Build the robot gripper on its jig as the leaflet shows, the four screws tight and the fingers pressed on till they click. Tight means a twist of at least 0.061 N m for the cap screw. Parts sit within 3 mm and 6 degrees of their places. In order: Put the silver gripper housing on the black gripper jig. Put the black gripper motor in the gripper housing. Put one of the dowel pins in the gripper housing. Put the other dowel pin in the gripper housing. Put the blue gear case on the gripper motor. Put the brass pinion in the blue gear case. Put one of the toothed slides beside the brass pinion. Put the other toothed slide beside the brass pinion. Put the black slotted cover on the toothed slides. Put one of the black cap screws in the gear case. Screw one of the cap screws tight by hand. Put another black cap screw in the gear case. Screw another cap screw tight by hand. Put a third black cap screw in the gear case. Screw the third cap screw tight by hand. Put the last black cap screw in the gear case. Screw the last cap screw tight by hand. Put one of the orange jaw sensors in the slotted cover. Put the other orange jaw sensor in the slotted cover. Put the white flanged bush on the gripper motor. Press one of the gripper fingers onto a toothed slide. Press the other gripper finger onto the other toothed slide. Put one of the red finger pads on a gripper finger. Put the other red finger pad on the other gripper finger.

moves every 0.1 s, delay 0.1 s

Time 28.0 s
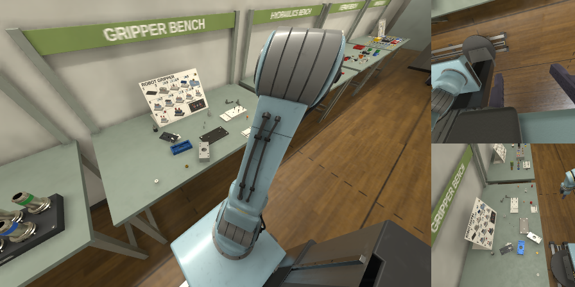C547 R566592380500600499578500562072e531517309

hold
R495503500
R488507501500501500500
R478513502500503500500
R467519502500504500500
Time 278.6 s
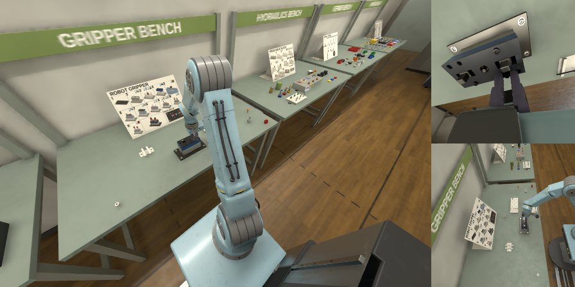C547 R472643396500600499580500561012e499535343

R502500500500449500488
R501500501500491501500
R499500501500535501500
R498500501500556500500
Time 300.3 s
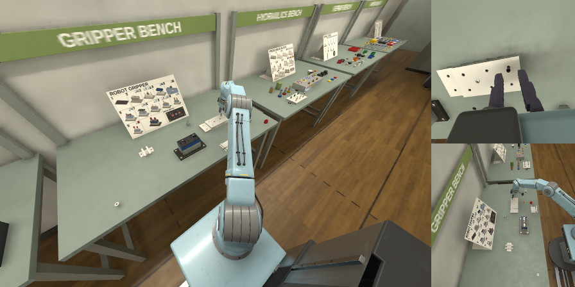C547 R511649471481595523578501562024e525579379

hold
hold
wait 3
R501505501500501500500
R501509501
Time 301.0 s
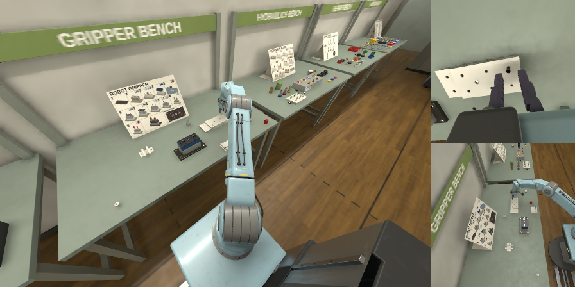C547 R511649471481595523578501562024e525579379

R500511502
R499510502
R500507503
R501503503
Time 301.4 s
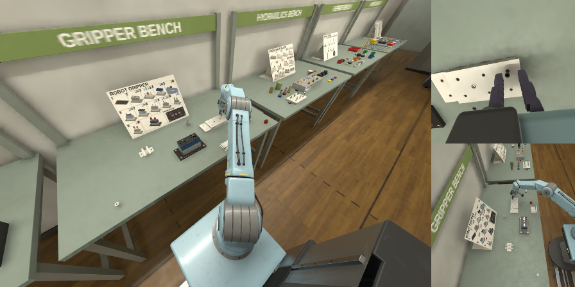C547 R511653471481595523579501561024e524582380

hold
hold
hold
R500500500500500500476
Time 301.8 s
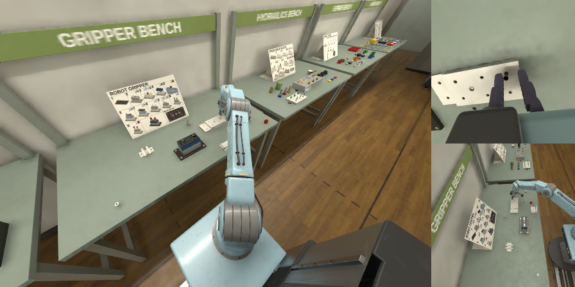C547 R511654472481595523579501561024e524583381

hold
hold
hold
hold
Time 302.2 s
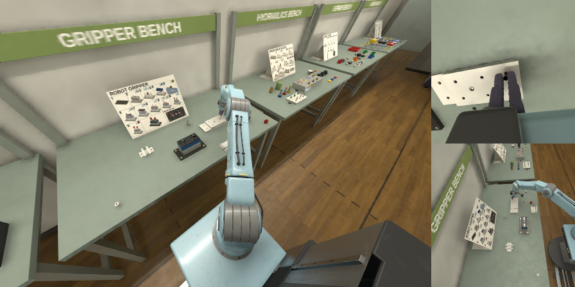C547 R511654472481595523579501561007e524583381

hold
hold
hold
R500491500
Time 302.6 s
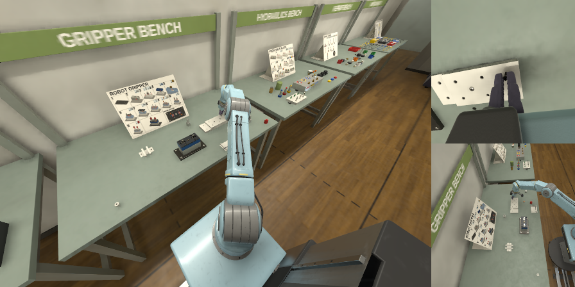C547 R511654472481595523579501561006e524583381

R499481499
R494474492500499500500
R488474483500497500500
R479476472500495500500
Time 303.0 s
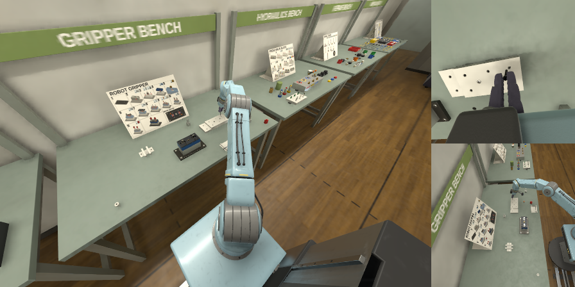C547 R509646470481595523578501562006e524578379

R472481464500493500500
R466485457500492500500
R464487453500491500500
R462489451499489500500
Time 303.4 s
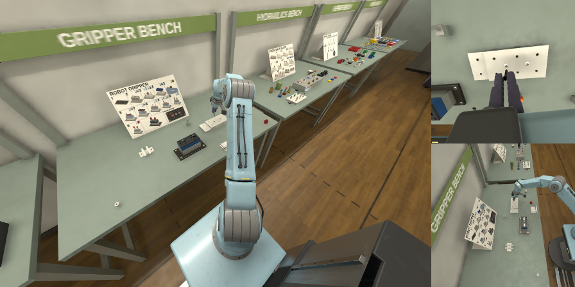C547 R497638454478595522571500570006e522559369

R462491450499488500500
R462491450500488500500
R463491450500488500500
R462491451499488500500
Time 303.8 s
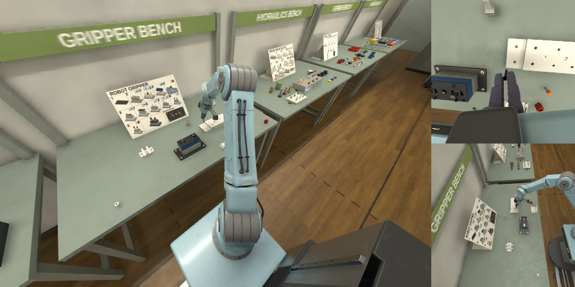C547 R480633432475595518558500582006e518544357

R463491451499489500500
R462492450500490500500
R463493450500491500500
R467497456499492500500
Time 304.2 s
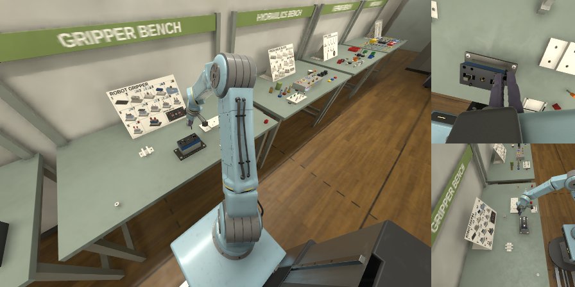C547 R463629410472595513544500590006e513535346

R472501463499494500500
R481506476500497500500
R490511488500499500500
R497510496
